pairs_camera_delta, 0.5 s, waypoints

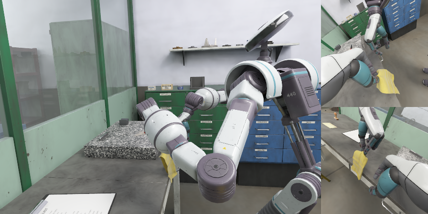R 114 198 1275, 14 99 -1, -98 14 -13, 17, tips 22 32 153, 23 84 155, 9 55 93. L 10 201 1163, 13 98 17, -14 19 -97, 0, tips 22 -43 154, 25 -62 154, 9 -56 78. Camera 1401, -4 -98 -19

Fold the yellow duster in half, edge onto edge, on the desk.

R: position x=+0 y=-1 z=-1 rotation rx=+0.0 ry=+0.0 rz=+0.0 grip=+1 thumb thumb_x=+0 thumb_y=+0 thumb_z=+0 index index_x=+0 index_y=+0 index_z=+0 middle middle_x=+0 middle_y=+0 middle_z=+0 | L: position x=-88 y=+59 z=+32 rotation rx=+0.1 ry=-0.1 rz=+0.3 grip=+1 thumb thumb_x=+0 thumb_y=-15 thumb_z=-4 index index_x=+2 index_y=+12 index_z=-4 middle middle_x=+0 middle_y=+0 middle_z=+0
